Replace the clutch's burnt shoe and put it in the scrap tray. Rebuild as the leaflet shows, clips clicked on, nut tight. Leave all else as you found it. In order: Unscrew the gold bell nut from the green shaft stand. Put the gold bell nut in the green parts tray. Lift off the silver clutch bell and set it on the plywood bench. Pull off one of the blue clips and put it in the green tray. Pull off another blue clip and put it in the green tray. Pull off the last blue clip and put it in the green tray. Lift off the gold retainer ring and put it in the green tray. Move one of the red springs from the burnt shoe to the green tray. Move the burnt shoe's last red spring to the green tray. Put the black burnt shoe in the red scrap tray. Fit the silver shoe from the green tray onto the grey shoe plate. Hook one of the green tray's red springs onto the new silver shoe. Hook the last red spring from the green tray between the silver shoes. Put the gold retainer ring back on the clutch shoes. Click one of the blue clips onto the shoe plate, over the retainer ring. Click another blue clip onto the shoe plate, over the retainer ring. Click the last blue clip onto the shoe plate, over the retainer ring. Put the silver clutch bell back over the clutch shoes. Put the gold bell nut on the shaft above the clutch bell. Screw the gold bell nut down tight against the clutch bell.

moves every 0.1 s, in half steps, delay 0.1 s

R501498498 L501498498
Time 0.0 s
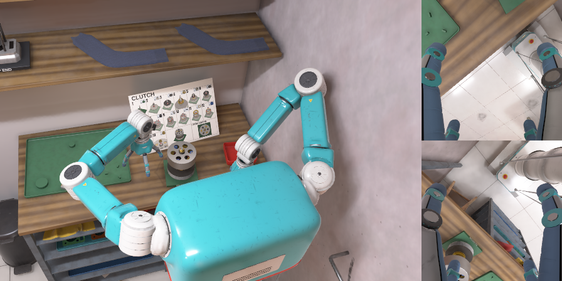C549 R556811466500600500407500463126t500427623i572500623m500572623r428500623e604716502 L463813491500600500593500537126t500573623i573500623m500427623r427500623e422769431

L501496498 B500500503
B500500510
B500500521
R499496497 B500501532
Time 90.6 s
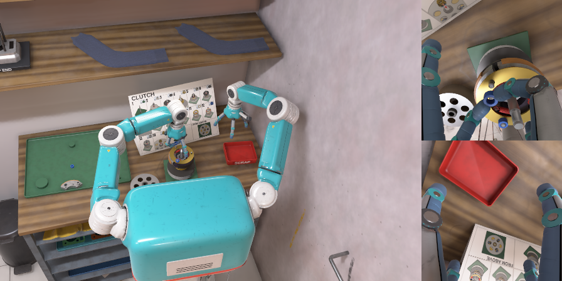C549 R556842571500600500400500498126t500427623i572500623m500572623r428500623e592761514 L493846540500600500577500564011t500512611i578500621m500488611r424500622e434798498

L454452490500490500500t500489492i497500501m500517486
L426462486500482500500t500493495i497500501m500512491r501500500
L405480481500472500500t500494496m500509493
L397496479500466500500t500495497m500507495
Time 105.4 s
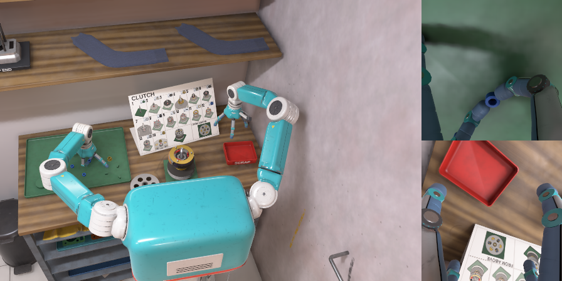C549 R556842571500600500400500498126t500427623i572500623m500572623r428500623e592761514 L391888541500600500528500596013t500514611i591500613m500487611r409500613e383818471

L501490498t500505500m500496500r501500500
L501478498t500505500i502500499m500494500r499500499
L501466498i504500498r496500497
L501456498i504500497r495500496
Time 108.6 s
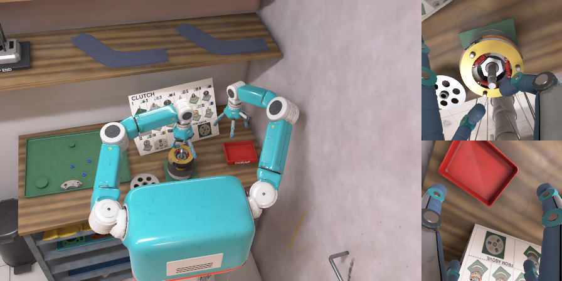C549 R556842571500600500400500498126t500427623i572500623m500572623r428500623e592761514 L500837532500600500576500565027t500520611i592500612m500480611r410500614e437793498

Lt500502502i501500499m500498502r497500498
Lt500513509i497500502m500487509r502500501
Lt500530514i489500507m500468514r510500506
Lt500544510i484500508m500456510r516500509
Lt500536504i487500507m500460504r515500508
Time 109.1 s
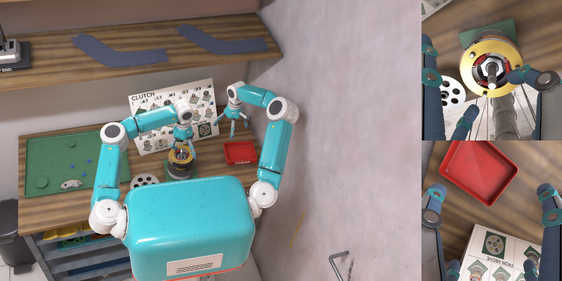C549 R556842571500600500400500498126t500427623i572500623m500572623r428500623e592761514 L500837532500600500576500565065t500540623i583500619m500461623r415500617e437793498

Lt500525498i492500503m500474498
hold
hold
hold
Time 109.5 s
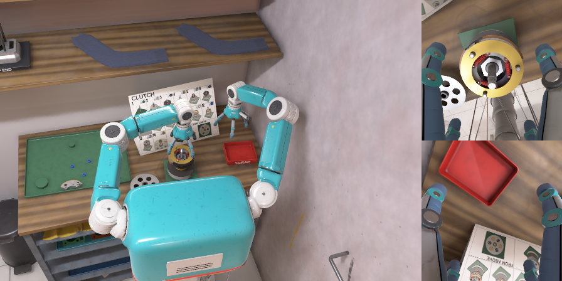C549 R556842571500600500400500498126t500427623i572500623m500572623r428500623e592761514 L500837532500600500576500565126t500572624i573500623m500429624r427500623e437793498

L501516498t500495500i495500500m500504500r505500500
L501536498r505500500
L501546498m500504500
L501546498t500497500i496500500m500503500r504500500
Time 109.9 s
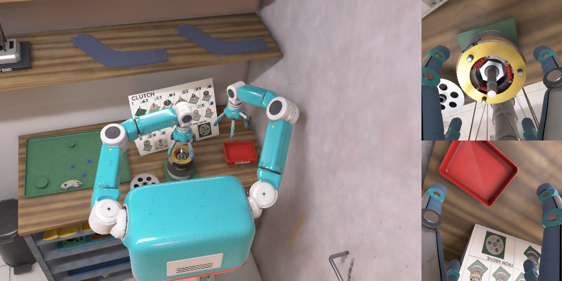C549 R556842571500600500400500498126t500427623i572500623m500572623r428500623e592761514 L500842533500600500576500565122t500568624i568500624m500432624r432500624e437795498

L501540498t500499501i497500501m500503501r503500501
L499534497t500499500i498500500m500502500r502500500
L499524497i497500501m500503501r503500501
L501514498t500499500m500502500
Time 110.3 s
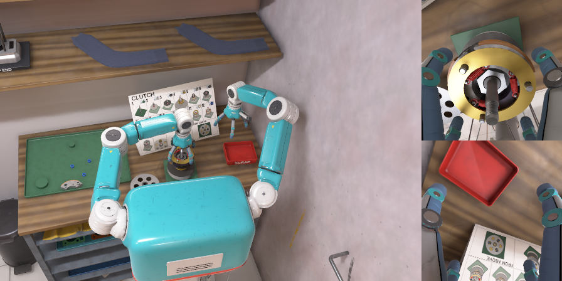C549 R556842571500600500400500498126t500427623i572500623m500572623r428500623e592761514 L500851533500600500576500565118t500566624i565500624m500435624r435500624e436800498

L501506498i499500500m500500499r501500500
Lt500498500i498500500m500501500r502500500
Lt500499500i500500499r500500499
Lt500500499i502500499m500498499r498500499
Lt500497499i499500499m500502499r501500499
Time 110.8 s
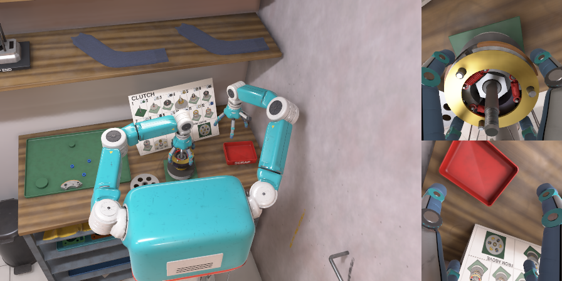C549 R556842571500600500400500498126t500427623i572500623m500572623r428500623e592761514 L500853533500600500576500565115t500564624i563500624m500436624r437500624e436801498

Lt500495499i497500499m500503499r503500499
Lt500495500m500504500
Lt500496500i496500500m500505500r504500500
Li495500500m500505500r505500500
Lt500498500i494500500m500505500r501500500
Lt500500501i496500501m500503501r504500501
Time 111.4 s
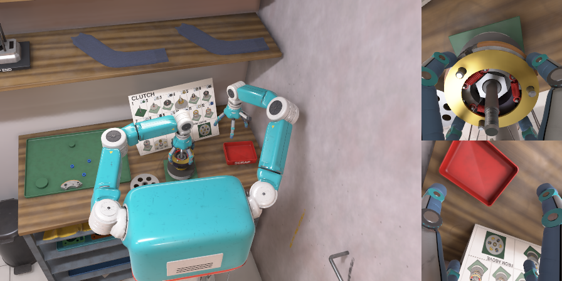C549 R556842571500600500400500498126t500427623i572500623m500572623r428500623e592761514 L500853533500600500576500565105t500559623i559500623m500441623r440500623e436801498

Lm500503501
Lr505500501
hold
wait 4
L501496498
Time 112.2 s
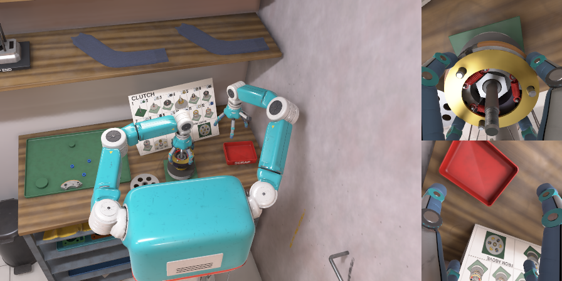C549 R556842571500600500400500498126t500427623i572500623m500572623r428500623e592761514 L500853533500600500576500565105t500559624i559500623m500441623r441500623e436801498

L501492498
L501488498
L501484498
L501482498
L501480498
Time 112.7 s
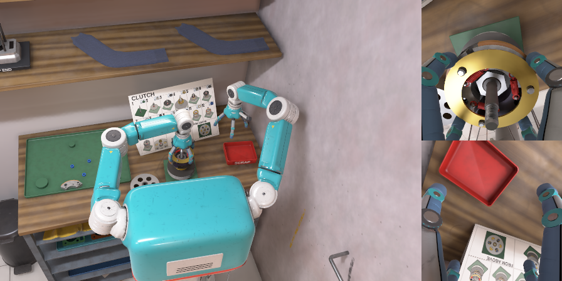C549 R556842571500600500400500498126t500427623i572500623m500572623r428500623e592761514 L500851533500600500576500565105t500559624i559500623m500441623r441500623e436800498

L501474498
L499458497
L499446497
L499446497
